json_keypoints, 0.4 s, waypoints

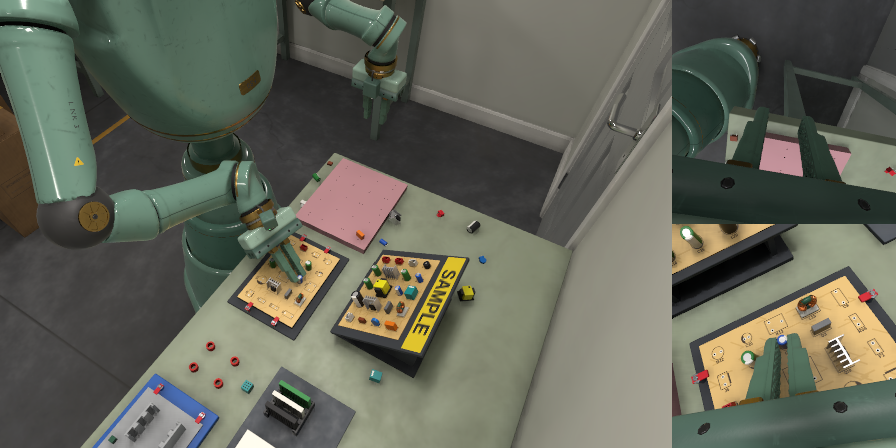R 352 -183 830, 69 -18 -70, -26 -97 0, 9. L 301 240 907, 0 0 -100, 100 0 0, 30. Base. Camera 650 -555 1585, -30 54 -79, 86 51 1
{"right": {"points": [269.7, -160.6, 914.2, 355.9, -168.6, 829.9, 348.6, -196.5, 829.9]}, "left": {"points": [300.4, 240.4, 1027.2, 325.6, 240.1, 907.2, 275.6, 240.2, 907.2]}, "base": [0.0, 0.0, 0.000]}

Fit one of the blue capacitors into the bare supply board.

{"right": {"points": [270.0, -160.6, 912.9, 356.9, -165.6, 828.5, 348.0, -199.5, 828.6]}, "left": {"points": [300.6, 240.5, 1027.3, 325.8, 240.2, 907.4, 275.7, 240.4, 907.3]}}
